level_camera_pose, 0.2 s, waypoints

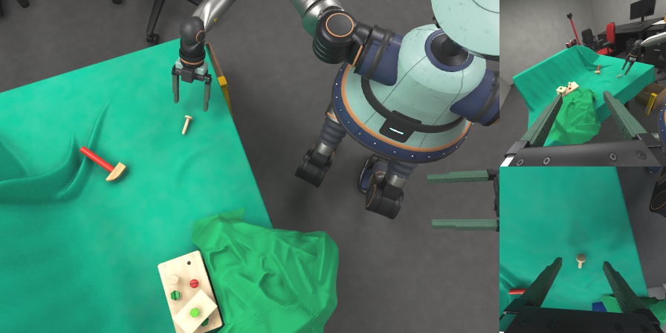R -178 1079 524, -13 89 -44, 96 -1 -30, 80. L 334 718 153, -94 34 5, 13 24 96, 80. Camera 1137, 0 96 29, 100 0 0
R456770381487589456596499470080 L584679288406534505513524596080

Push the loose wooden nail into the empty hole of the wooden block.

R453779375486589456595500469046 L583680288406534505513524596080
